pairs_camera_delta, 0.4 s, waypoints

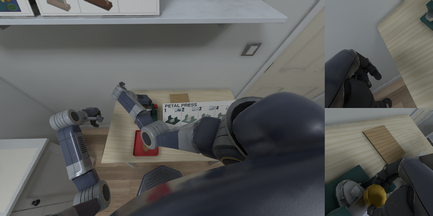R -127 -17 807, -1 54 84, 90 -36 24, 33, tips 14 23 124, 25 71 126, 5 70 125, -10 42 56, -22 42 51. L -368 76 662, -9 59 80, 6 81 -59, 23, tips 15 -21 124, 15 -73 125, 6 -44 74, -10 -40 66, -21 -39 60. Base. Head -27 57. Camera 789, 0 -55 -84

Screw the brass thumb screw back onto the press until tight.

R: position x=+1 y=+0 z=+0 rotation rx=-0.3 ry=+1.0 rz=+1.2 grip=-15 thumb thumb_x=+6 thumb_y=+31 thumb_z=-11 index index_x=-2 index_y=-16 index_z=-4 middle middle_x=+1 middle_y=-14 middle_z=-4 ring ring_x=+0 ring_y=-1 ring_z=+0 little little_x=+0 little_y=+0 little_z=+0 | L: position x=+1 y=+0 z=+0 rotation rx=-0.1 ry=+0.0 rz=+0.0 grip=-1 thumb thumb_x=+0 thumb_y=+0 thumb_z=+0 index index_x=+0 index_y=+1 index_z=+0 middle middle_x=+0 middle_y=+0 middle_z=+0 ring ring_x=+0 ring_y=+0 ring_z=+0 little little_x=+0 little_y=+0 little_z=+0 | base forward=+0 left=+0 turn_left=+0.0
